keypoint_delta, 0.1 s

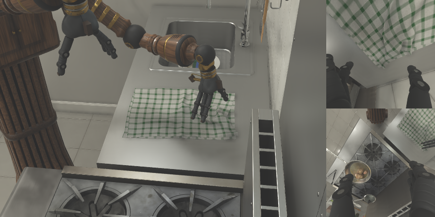R -236 642 984, 0 100 0, 80 0 60, 126, tips 0 -75 145, 23 74 147, 0 74 147, -23 74 147. L 153 1099 1311, 16 98 -12, 67 -2 74, 126, tips 0 75 145, 23 -102 129, 0 -73 147, -23 -100 132. Camera 1225, -3 64 77, 100 4 0

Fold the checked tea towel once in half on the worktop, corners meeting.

R500500500 L486494459509496493518494485t500500500i500499500m500500500r500496496
